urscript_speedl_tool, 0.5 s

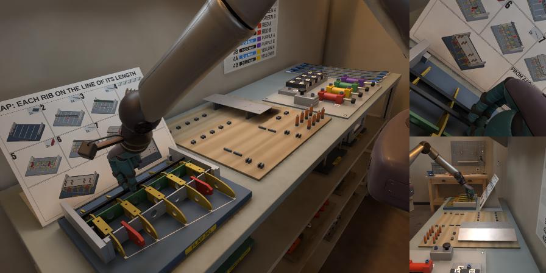R -204 383 516, 6 100 0, -71 4 70, 1, tips 14 38 125, 23 54 125, 6 54 124, -10 42 56, -22 41 51. Base. Camera 444, -3 46 89, 100 7 0

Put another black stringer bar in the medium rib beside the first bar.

speedl(in_tool([0.001, 0.000, -0.001, 0.00, 0.00, 0.00]), a=5)
rq_move(255)
set_thumb([0.000, 0.000, 0.000])
set_index([0.000, 0.000, 0.000])
set_middle([0.001, 0.002, 0.002])
set_ring([0.000, 0.000, 0.000])
set_little([0.000, 0.000, 0.000])
set_base([0.000, 0.000, 0.000])
